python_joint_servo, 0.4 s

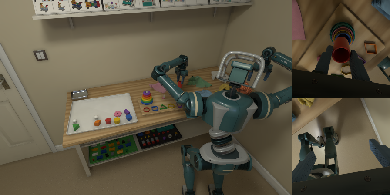R joints 0 122 39 114 -44 106 -137, 285 -303 289, 0 0 -100, 0 -100 0, 110. L joints -51 136 64 98 -63 90 -3, 455 224 172, 1 0 -100, -77 -63 -1, 35. Torso joints 254. Base. Camera -792 504 909, 81 1 -59, 1 -100 -1
right.servo_j([-0.005, 2.122, 0.683, 1.995, -0.761, 1.845, -2.396])
right.gripper.move(0.110)
left.servo_j([-0.885, 2.367, 1.123, 1.710, -1.101, 1.566, -0.059])
left.gripper.move(0.035)
torso.move(0.254)
base.move(0.000, 0.000, 0.000)

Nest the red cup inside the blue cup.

left.servo_j([-0.903, 2.349, 1.098, 1.757, -1.126, 1.522, -0.042])
left.gripper.move(0.030)
